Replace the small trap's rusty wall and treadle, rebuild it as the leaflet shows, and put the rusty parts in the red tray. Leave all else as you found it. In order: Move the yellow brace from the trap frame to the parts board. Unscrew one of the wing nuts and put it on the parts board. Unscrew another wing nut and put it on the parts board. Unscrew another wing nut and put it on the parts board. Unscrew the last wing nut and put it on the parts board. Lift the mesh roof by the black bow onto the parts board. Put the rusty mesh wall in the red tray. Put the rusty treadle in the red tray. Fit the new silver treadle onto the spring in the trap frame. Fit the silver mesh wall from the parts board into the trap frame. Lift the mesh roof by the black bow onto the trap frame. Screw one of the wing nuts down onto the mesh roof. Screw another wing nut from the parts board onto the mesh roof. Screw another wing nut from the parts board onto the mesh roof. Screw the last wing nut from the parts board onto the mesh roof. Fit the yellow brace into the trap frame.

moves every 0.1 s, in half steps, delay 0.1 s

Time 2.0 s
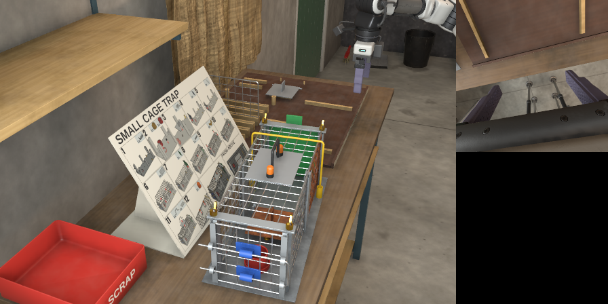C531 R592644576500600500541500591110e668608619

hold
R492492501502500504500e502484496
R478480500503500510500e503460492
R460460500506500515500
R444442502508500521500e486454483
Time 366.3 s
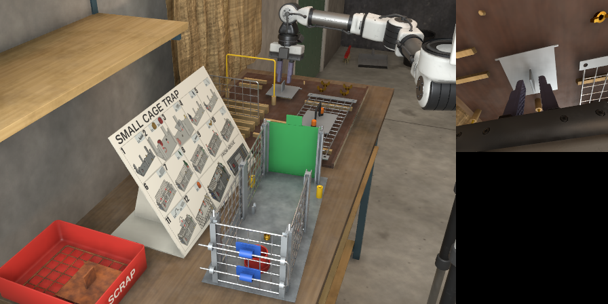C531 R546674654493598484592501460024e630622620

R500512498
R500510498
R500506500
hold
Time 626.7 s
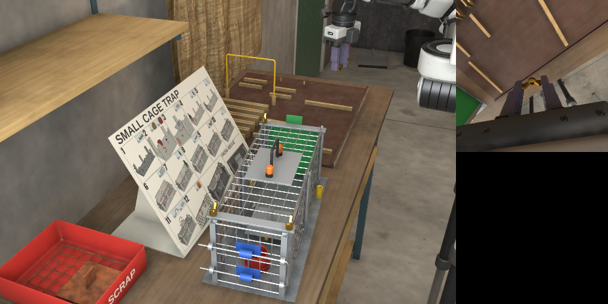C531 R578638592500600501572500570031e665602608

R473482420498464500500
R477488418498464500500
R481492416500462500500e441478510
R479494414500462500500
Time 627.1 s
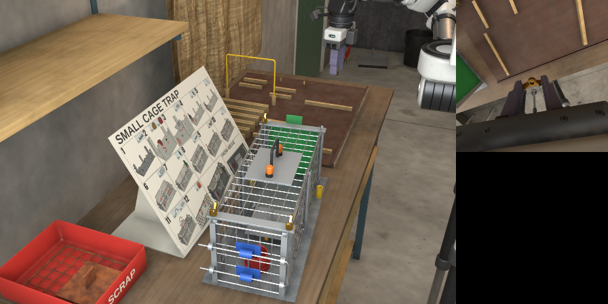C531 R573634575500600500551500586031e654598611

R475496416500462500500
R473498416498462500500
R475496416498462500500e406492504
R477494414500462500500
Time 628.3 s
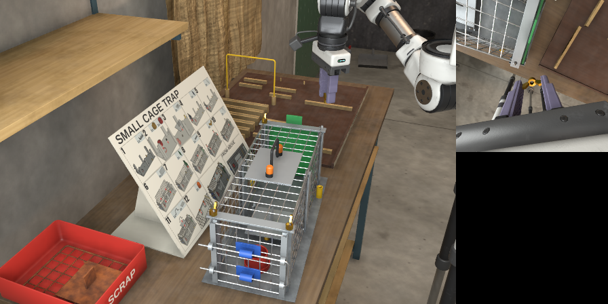C531 R557631524500600500472500596031e598588604

R487538457500484500500
R493542477
R497538492
R498524500
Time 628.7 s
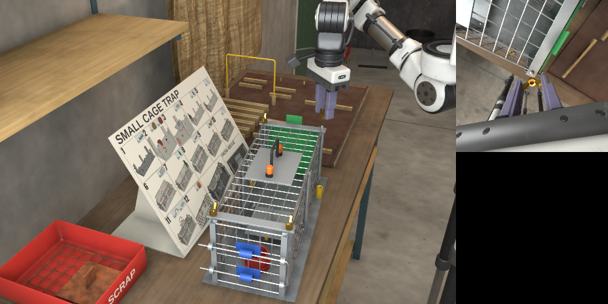C531 R555638516500600500462500593031e585592600

hold
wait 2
R500500500
R498502500
R498504498
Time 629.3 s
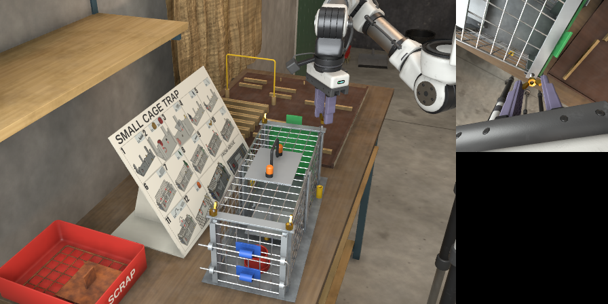C531 R555640516500600500463500593031e585593600

R498506498
R498506498
R498506500
R500506500
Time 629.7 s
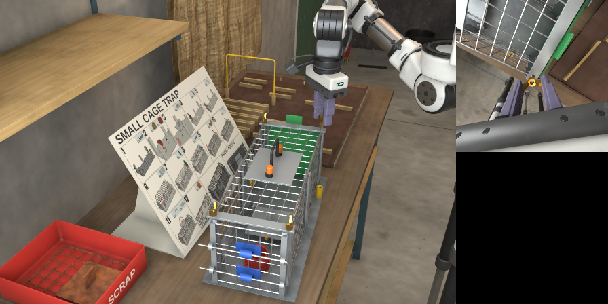C531 R554642516500600500463500593031e584593600

R500506500
R500506500
R498506502
R498506502
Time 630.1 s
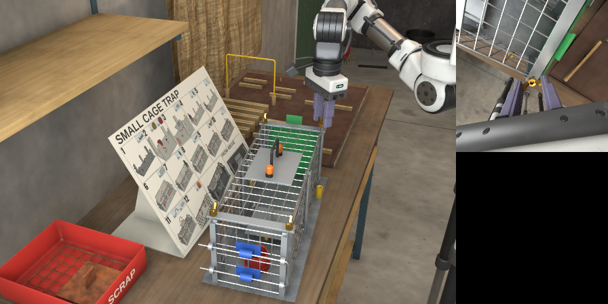C531 R554643516500600500462500593031e584594600

R500506500
R502506500
R502506500
R500500500
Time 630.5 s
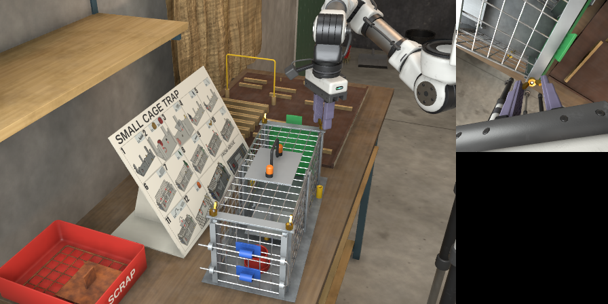C531 R554644516500600500463500593031e584595601

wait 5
R500500500500520502500
R500500502500544502500e504498502
R500500500500570500500e502500502
R500502500500586500500e496508500
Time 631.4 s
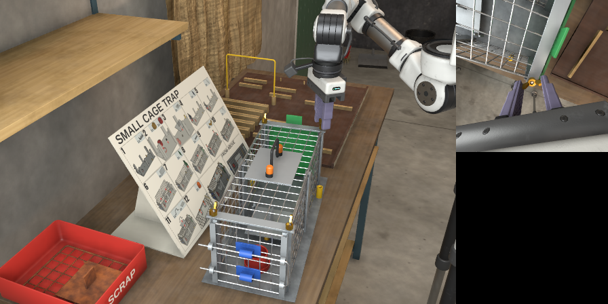C531 R554644516500600500482500598031e585594601

R500502500500596500500e498504500
R500502500500598500500e498502500
R500502500500598500500e502494500
R500502500500598500500e504496500
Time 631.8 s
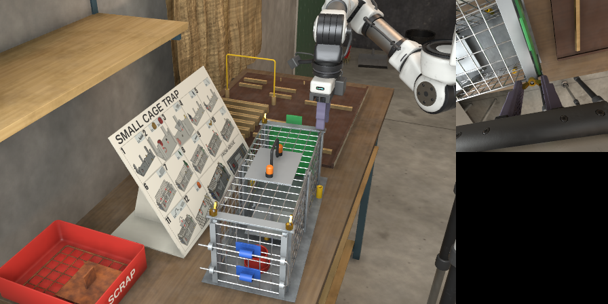C531 R554644516500600500547500588031e584594601

R500502500500598500500e498506502
R500502500500598500500e498504502
R500502500500598500500e498504502
R500502500500598500500e506494501
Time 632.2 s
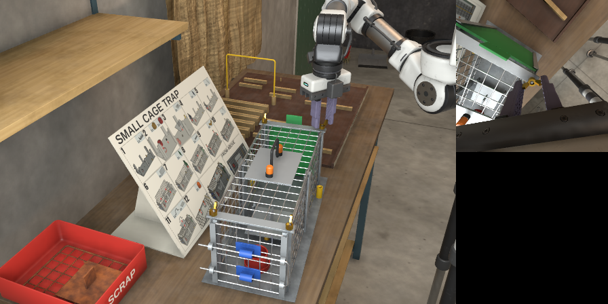C531 R554644516500600500593500538031e584594601

R500502500500598500500e502498502
R500502500500598500500e500504502
R500502500500596500500e500502502
R502502502500596500500e498506502
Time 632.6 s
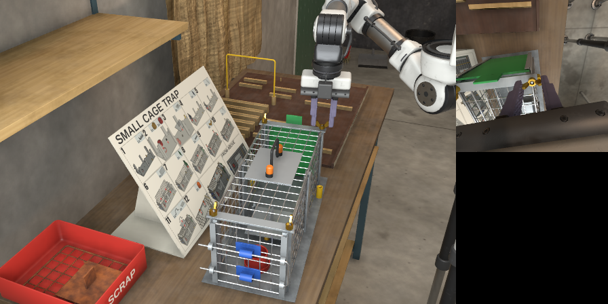C531 R554644516500600500595500470031e585594601

R500504500500598500500e504494502
R500504500500598500500e500498502
R500504500500598500500e500500500
R500502500500598500500e498502502
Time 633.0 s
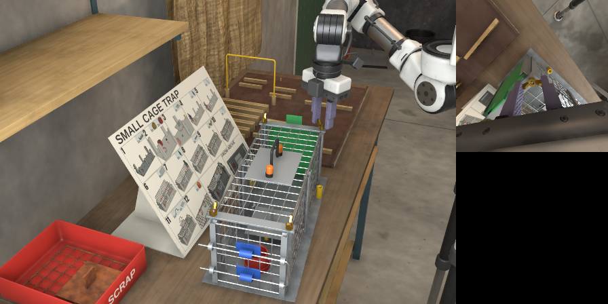C531 R554644516500600500555500416031e585593601

R500502498500598500500e496508500
R500502498500594500500e498502500
R500502498500580500500e496510500
R500502498500562500500e496506502
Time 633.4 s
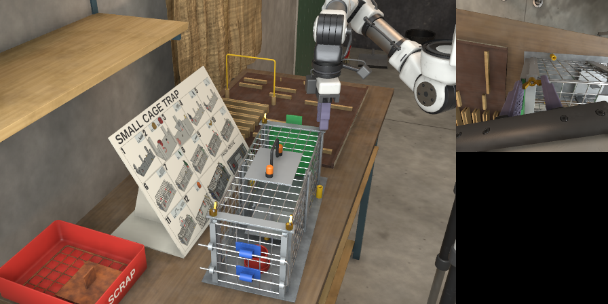C531 R554644516500600500491500400031e584594601

R500502498500534500500
R500502498500514500500
hold
hold
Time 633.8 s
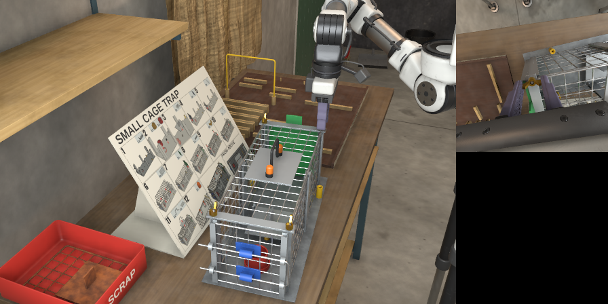C531 R554644516500600500469500405031e584595601

R500500500500500500500
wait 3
R500500500500500500515
R500500500500500500512
hold
hold
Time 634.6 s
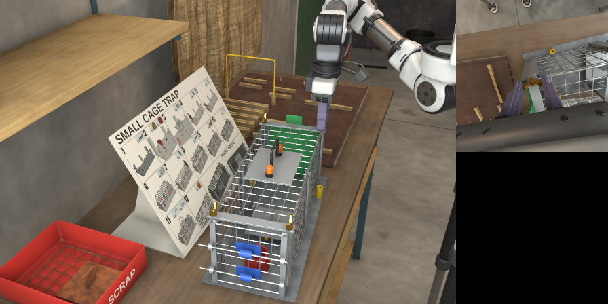C531 R554644516500600500468500405039e584594601

R500500500500498500500
R500500500500478500500
R500502500500454500500
R500502500500428500500
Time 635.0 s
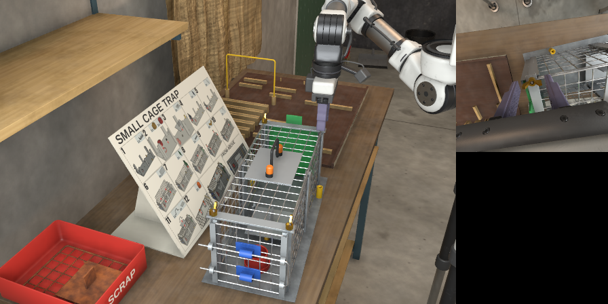C531 R554644516500600500474500404043e584595601

R500502500500406500500
R500500500500394500500e482532500
R500500500500390500500e492514501
R500500500500390500500e498504500
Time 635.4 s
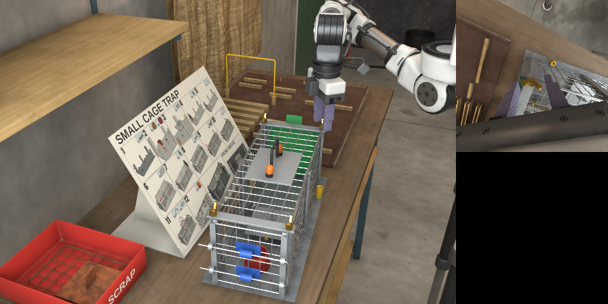C531 R554644516500600500534500406043e579603601

R500500500500390500500e502498500
R500500500500392500500e498504500
R500500500500392500500e500500500
R500500500500390500500e498502500
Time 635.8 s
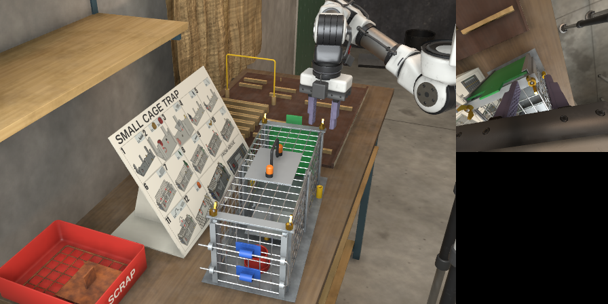C531 R554644516500600500590500456043e579604601

R500500500500390500500e502500500
R500500500500390500500e504492502
R500502500500390500500e502496500
R500500500500390500500e498500500
